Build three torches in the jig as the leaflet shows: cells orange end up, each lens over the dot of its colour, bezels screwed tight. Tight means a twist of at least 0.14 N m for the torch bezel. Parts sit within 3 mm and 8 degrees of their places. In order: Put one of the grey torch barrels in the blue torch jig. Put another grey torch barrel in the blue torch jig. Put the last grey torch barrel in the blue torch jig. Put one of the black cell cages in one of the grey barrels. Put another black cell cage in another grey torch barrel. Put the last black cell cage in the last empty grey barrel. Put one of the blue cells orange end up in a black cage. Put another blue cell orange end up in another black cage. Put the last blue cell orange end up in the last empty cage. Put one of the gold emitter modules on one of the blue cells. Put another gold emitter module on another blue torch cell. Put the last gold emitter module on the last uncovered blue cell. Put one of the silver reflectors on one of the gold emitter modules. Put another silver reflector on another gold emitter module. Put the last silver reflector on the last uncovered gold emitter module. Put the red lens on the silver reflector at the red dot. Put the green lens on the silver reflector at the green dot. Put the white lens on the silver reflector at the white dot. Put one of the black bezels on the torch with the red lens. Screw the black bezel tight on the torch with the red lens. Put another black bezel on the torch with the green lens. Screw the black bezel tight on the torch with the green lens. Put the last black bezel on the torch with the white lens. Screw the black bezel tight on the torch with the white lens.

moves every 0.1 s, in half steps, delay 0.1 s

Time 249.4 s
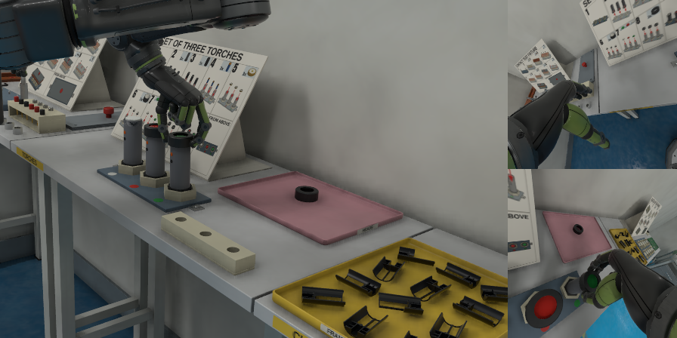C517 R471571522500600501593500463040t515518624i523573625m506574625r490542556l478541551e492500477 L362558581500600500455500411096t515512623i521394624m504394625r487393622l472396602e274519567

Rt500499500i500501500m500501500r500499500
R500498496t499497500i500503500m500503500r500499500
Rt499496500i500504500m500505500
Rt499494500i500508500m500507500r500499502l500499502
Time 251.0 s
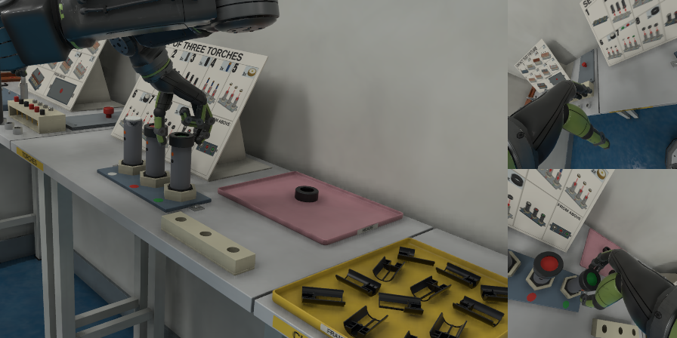C517 R471571522500600499575500566055t515512625i524582625m506582625r490541566l478540559e497507442 L362558581500600500455500411096t515512623i521394624m504394625r487393622l472396602e274519567

R500496498502414500500l500499501
R500498498502418500500
R502498500502420502500
R502498500500424502500
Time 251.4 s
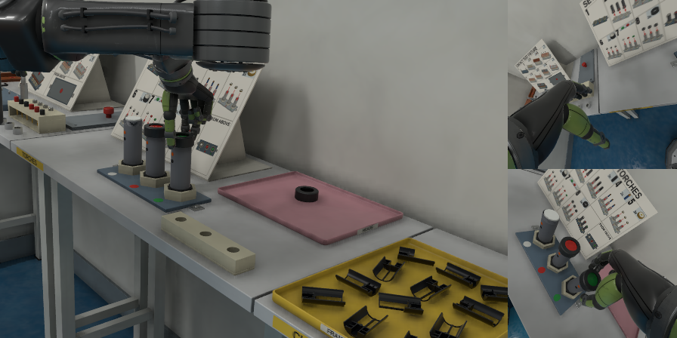C517 R471571521501600500519500598055t515512624i524582625m506582625r490540566l478539560e493515426 L362558581500600500455500411096t515512623i521394624m504394625r487393622l472396602e274519567

R502498500500424500500
R500498502502424500500
R500498502502424502500
R500498500500422500500
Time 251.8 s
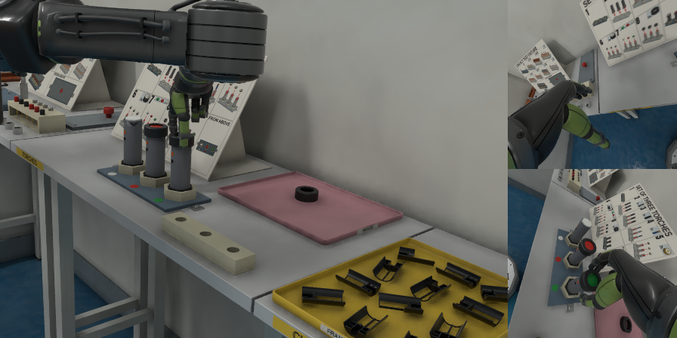C517 R471571522500600500455500589055t515512624i524582625m506582625r490540566l478539560e494515428 L362558581500600500455500411096t515512623i521394624m504394625r487393622l472396602e274519567

R500498500500416500500e515494553
R498498500500408500500
R498500500500402500500
R498496500502396500500
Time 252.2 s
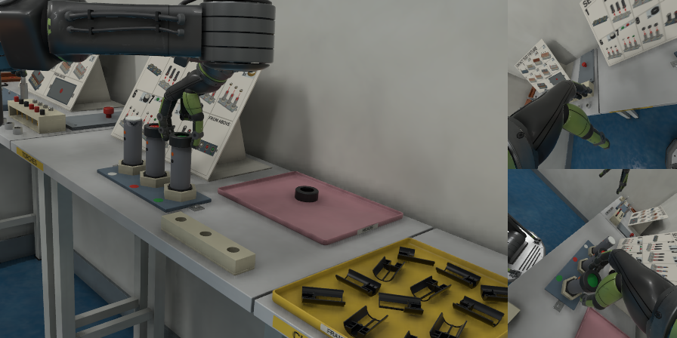C517 R471571522500600500413500549055t515512624i524582625m506582625r490540566l478539560e497513442 L362558581500600500455500411096t515512623i521394624m504394625r487393622l472396602e274520567

R498498500500392500500
R498498500500394500500t500506500i500494500m501494500e497486600
R496500498500406498500t500502500i500499500m501499500
R498498498500420498500t500508499i500496499m500497499r500500499l501501499
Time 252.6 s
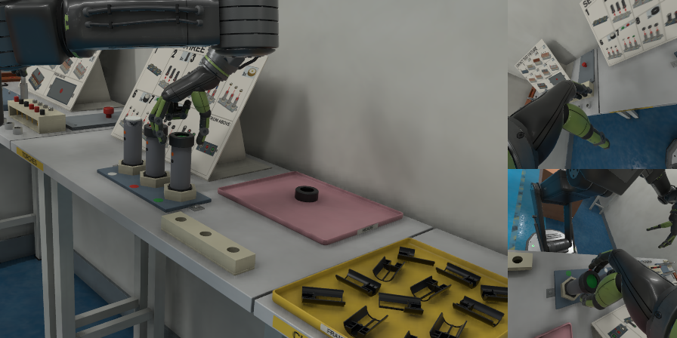C517 R471571522500600501406500465049t515515625i524579625m507578625r490540566l478539560e497511462 L362558581500600500455500411096t515512623i521394624m504394625r487393622l472396602e274519567

R500500496500454498500t500504500i500495500m500495500r500500501l501500500
R500500498500490498500t500504500i500495500m500495500
R500500498500532500500t500498500i500496500m500496500r500500501
R500500498500566500500t500503500i499500500m500499500e507502450
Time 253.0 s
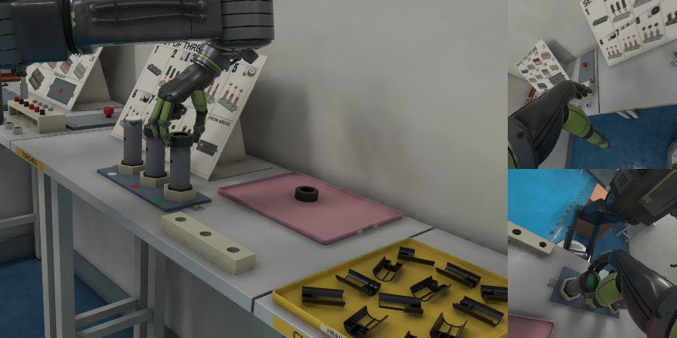C517 R471571522500600501413500450043t515517625i524575625m507575625r490540566l479539560e497511464 L362558581500600500455500411096t515512623i521394624m504394625r487393622l472396602e274519567

R500500496500590500500t501510499i500497500m500497500r500500498l500501498
R500498498500602500500t501518497i499495499m500495498r500500497l500500497
R500498498500606500500t502519497i500493499m500493498
R500498498500606500500t502519496i499491498m499490497r500500497l501500497e493510400
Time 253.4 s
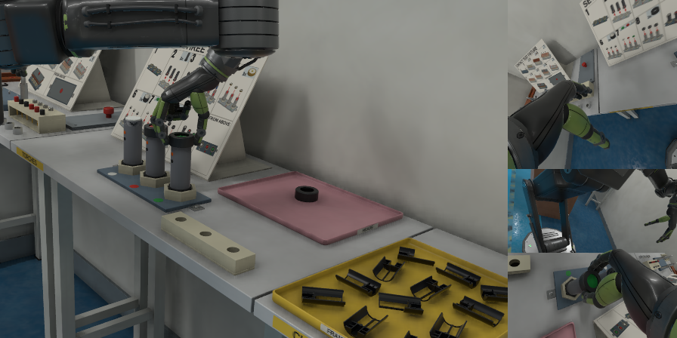C517 R471572522500600500401501517041t515519624i524574625m507576625r490540564l479539558e498513446 L362558581500600500455500411096t515512623i521394624m504394625r487393622l472396602e274519567

R498496498502602500500t502517497r500500497
R498496498502598500500l501501498
R498496498502590500500r500500497l500500498
R498496498502582500500
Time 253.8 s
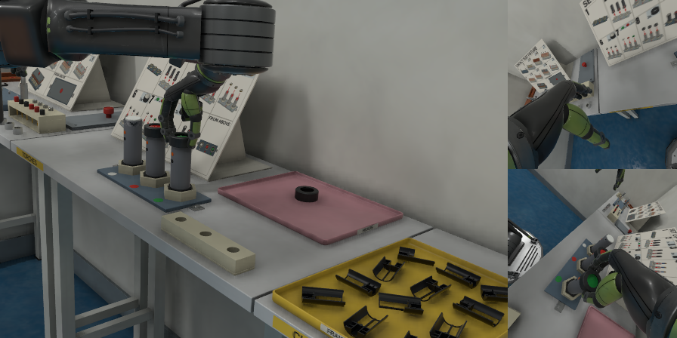C517 R471572522500600500447500585041t515519624i524574625m506575625r490540561l479540555e495516429 L362558581500600500455500411096t515512623i521394624m504394625r487393622l472396602e274519567

R498498498500578500500t503518496i499492499m500491498r500501497l500500498
R498498498500576500500
R498498498500576500500
R498498498500576498500r500501498l500501499
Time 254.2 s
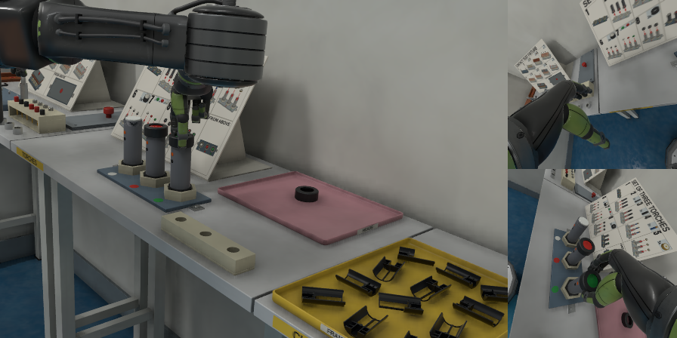C517 R471572522499600500503500600041t516520624i524575625m506575625r490541558l479540553e493517425 L362558581500600500455500411096t515512623i521394624m504394625r487393622l472396602e274519567

R498498498500580498500
R498498500500584500500e515482561
R498500500498592500500t501517497r499501499l500501499
R500500498498598500500
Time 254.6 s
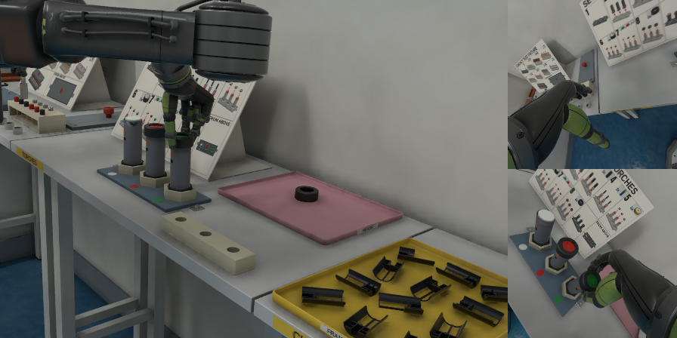C517 R471572522499600501555499583041t516520624i524575625m506575625r490542557l478541552e497514437 L362558581500600500455500411096t515512623i521394624m504394625r487393622l472396602e274519567

R498500498498602500500e509470630
R498500498496606500500
R498500498496608500500e487482629
R498500498496606500500e478468611
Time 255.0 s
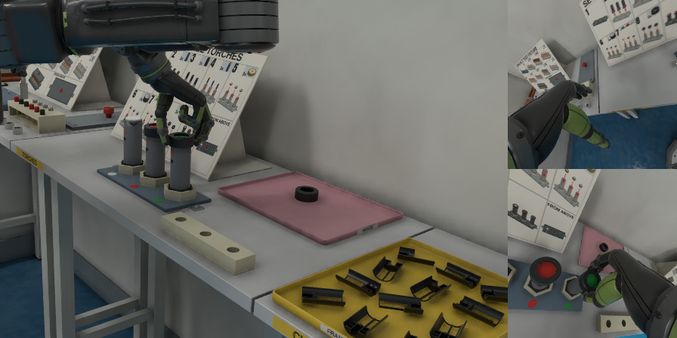C517 R471572522499600502598500520041t516519625i524575625m506575625r490543556l478541551e497509464 L362558581500600500455500411096t515512623i521394624m504394625r487393622l472396602e274519567

R498500496496598500500e469444592
R498500496496590500500t500516497e470450570
R498498496496562500500t500508498i500496499m500496499e480472541
R500496496498526500500t500499500i500501500m500501500
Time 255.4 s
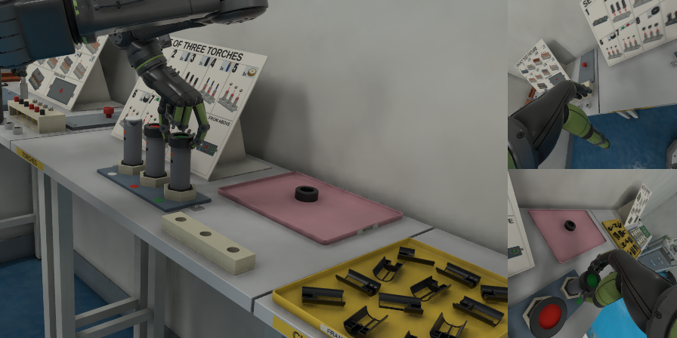C517 R471572522500600501588500452041t516519625i524575625m506575625r490543556l478541551e491500479 L362558581500600500455500411096t515512623i521394624m504394625r487393622l472396602e274519567

R500498496500484500500t500498500i500503500m500502500e494478498
R500498496500446500500t500496500i500505500m500504500
R500496498500418500500t500493500i500507500m500507500r500499502l500499501
R500496498500402500500t499493500i500505500m500504500r500499504l500499503
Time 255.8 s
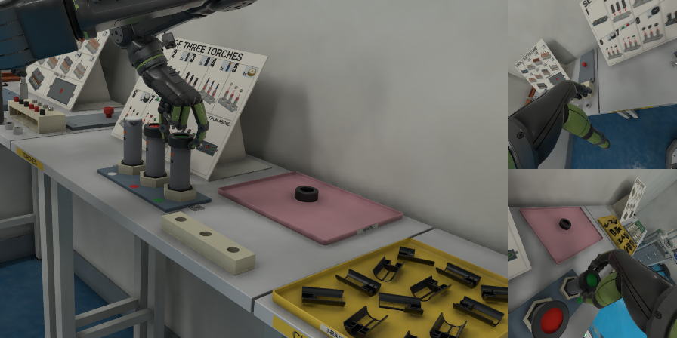C517 R471572522500600500596500472048t516516624i524579625m506579625r490542556l478541551e492497474 L362558581500600500455500411096t515512623i521394624m504394625r487393622l472396602e274519567

R500498498500396500500t499496500i500502500r501497505l501497504
R498498498500394500500t499500500r500499506l501499505e526544382
R500498498502396500500t500501500
R502498498502398500500r500501503l500501503
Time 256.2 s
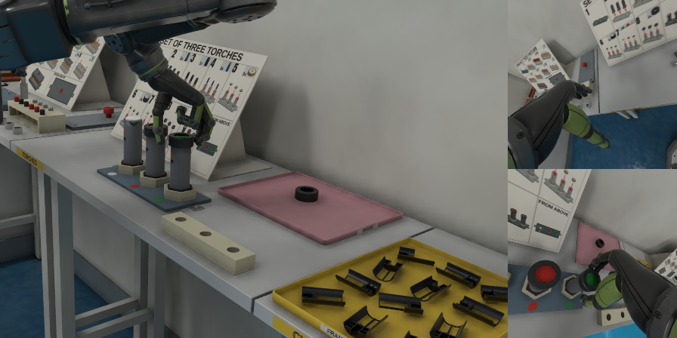C517 R471572522500600499582501557056t515511625i524582625m506582625r490540563l479539557e497505449 L362558581500600500455500411096t515512623i521394624m504394625r487393622l472396602e274519567

R500496498502402500500r500500502l500500502
R500496498502410500500r500500502
R502498500502418500500l500500501
R502498500502422502500l501500501
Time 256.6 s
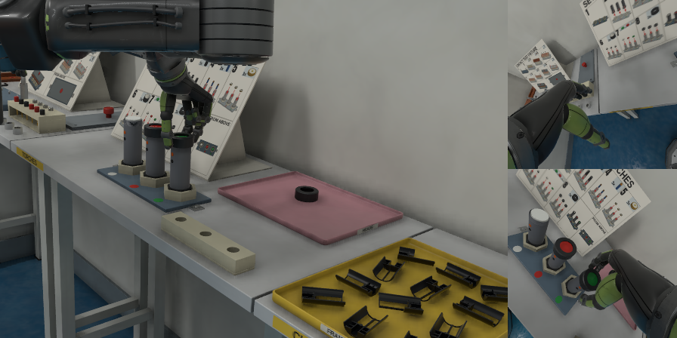C517 R471572521501600499534501594055t515512625i524582625m506582625r490540565l478539559e494514428 L362558581500600500455500411096t515512623i521394624m504394625r487393622l472396602e274519567

R502496500502424502500
R502496502502424500500
R500498502502424500500
R500498500500424500500
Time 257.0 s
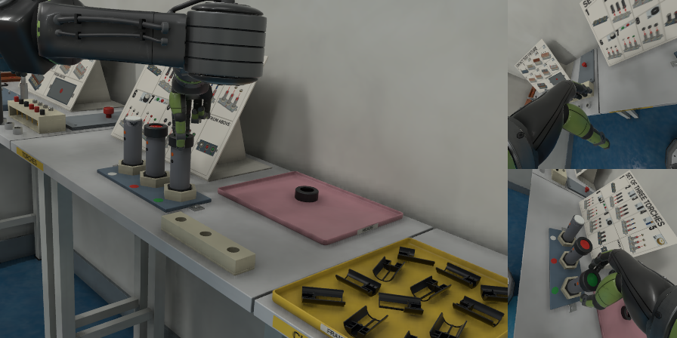C517 R471572522500600500469500595055t515512625i524582625m506582625r490541566l479539559e494516426 L362558581500600500455500411096t515512623i521394624m504394625r487393622l472396602e274519567

R500498500500422500500
R500498500500412500500
R498498500500404500500
R498498500500398500500
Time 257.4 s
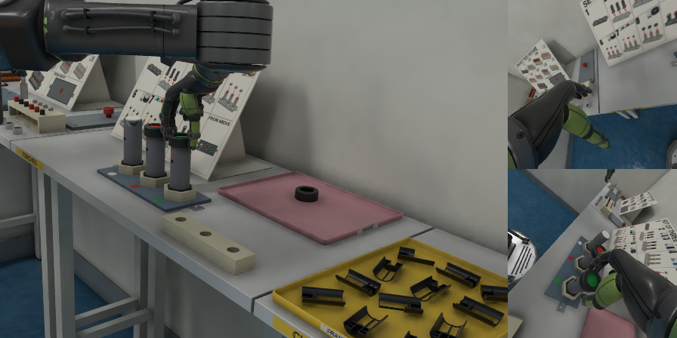C517 R471572522501600500423501564055t515512625i524582625m506582625r490541566l479539559e496512438 L362558581500600500455500411096t515512623i521394624m504394625r487393622l472396602e274519567

R498500500500394500500
R496500500500394500500
R498498498500396500500t500507500i500493500m500493500
R498498498500406500500t500503500i500499500m500499500e492492583
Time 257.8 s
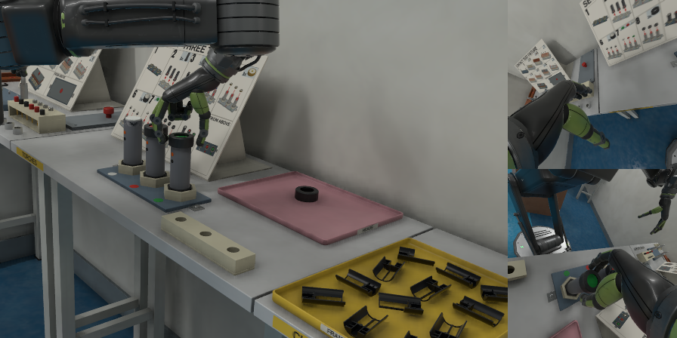C517 R471572522500600500401500489055t515512625i524582625m506582625r490541566l479539559e497511458 L362558581500600500455500411096t515512623i521394624m504394625r487393622l472396602e274519567

R498498498500424498500t500509499i499496500m500496499r500500499l500500499
R500500498500456498500t500504500i500495500m500495500r500499500l500500501
Rt500499500i500495500m500495500
Ri500495500m500501500r500500501l500500501
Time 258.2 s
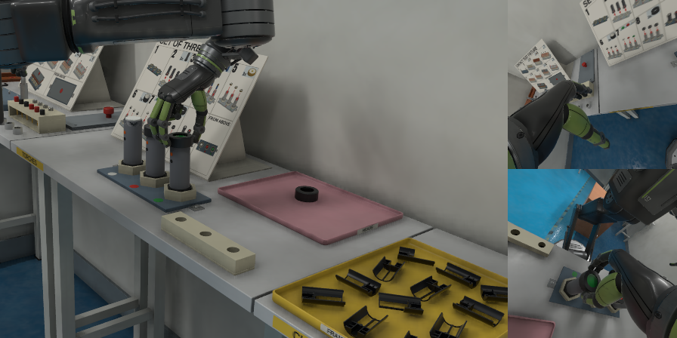C517 R471572522500600500416500446043t515518624i524576625m506576625r490540566l479539559e496510467 L362558581500600500455500411096t515512623i521394624m504394625r487393622l472396602e274519567

Rt500506499i500499500m501500500
Rt500513498i499496499m500496499r500501498l500500497
Rt501519497i499493499m500492499r500500497l501500497
Ri499491498m500492498r500500497
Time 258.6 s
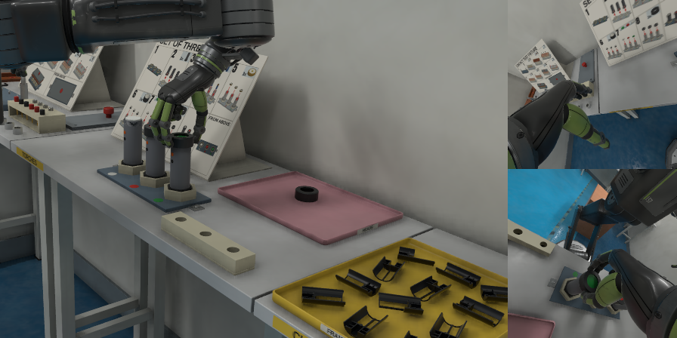C517 R471572522500600500416500446042t515518624i524574625m506576625r490541565l479539559e496510467 L362558581500600500455500411096t515512623i521394624m504394625r487393622l472396602e274519567

R498498498500508500500t501517497i499490498m500491498r500500497l501501497
R498500498500538500500r500500497
R500500498500568500500r500500497l500500498e507498448
R500498496500590500500r500500497l500500498
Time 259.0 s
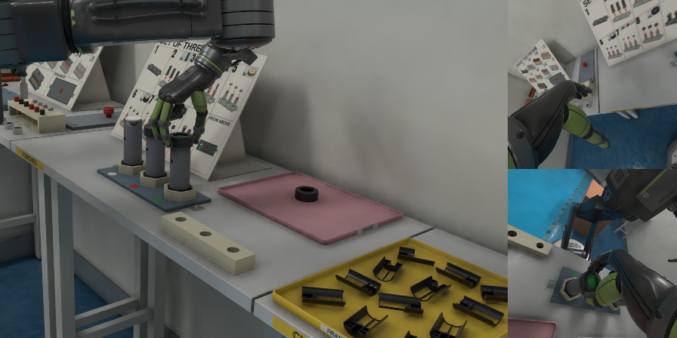C517 R471572522500600500407500464040t515519624i524573625m507575625r490540561l479540555e497510461 L362558581500600500455500411096t515512623i521394624m504394625r487393622l472396602e274519567

R500498498500602500500
R500498498502606500500r500501497l500501498
R500498498502604500500
R500498498502600500500
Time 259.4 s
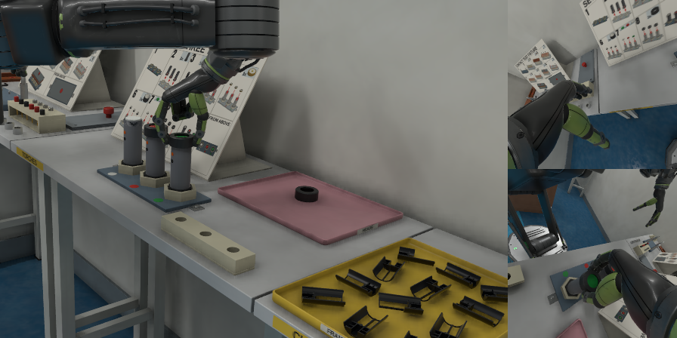C517 R471572522501600500408501539040t515519624i524573625m506575625r490541558l479540553e497513440 L362558581500600500455500411096t515512623i521394624m504394625r487393622l472396602e274519567

R500498498502594500500t502517497r500501498l500501498
R498498498500588500500
R498498498500580500500
R498498498500576500500r499502499
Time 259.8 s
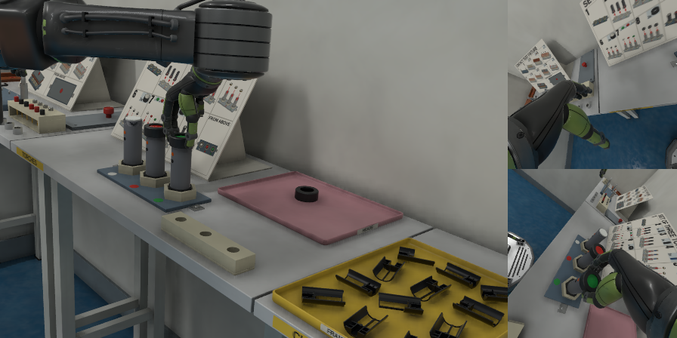C517 R471572522500600500454500589040t515519624i524573625m506575625r490542556l478542551e494517427 L362558581500600500455500411096t515512623i521394624m504394625r487393622l472396602e274519567

R498498498500576500500
R498500498500576498500
R498500498498576498500
R500500498498580498500e510482538
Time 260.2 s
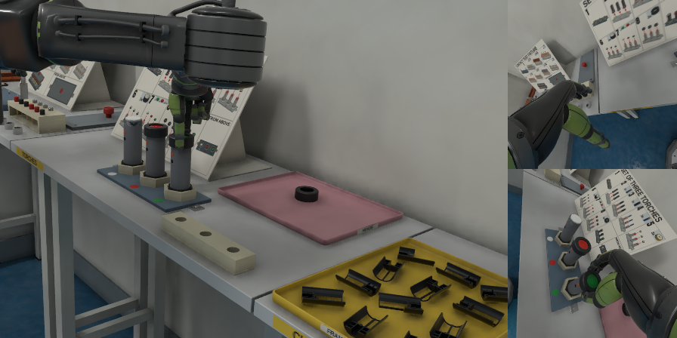C517 R471572522500600500510500599040t515519624i524573625m506575625r490543556l478542551e494517426 L362558581500600500455500411096t515512623i521394624m504394625r487393622l472396602e274519567

R500500498500584498500
R500500498498590498500
R500500498498598500500
R500500498498604500500
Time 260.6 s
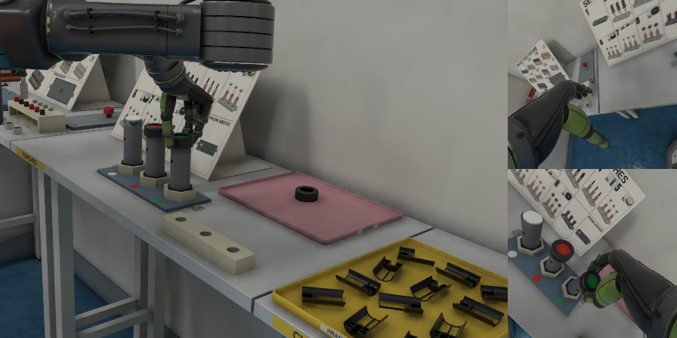C517 R471572522499600501569500572040t515519624i524573625m506575625r490543556l478542551e497512444 L362558581500600500455500411096t515512623i521394624m504394625r487393622l472396602e274519567

R498502498496606498500e497472640
R498502498496606498500
R498502498496606500500e478470609
R498500496496600500500e471452590
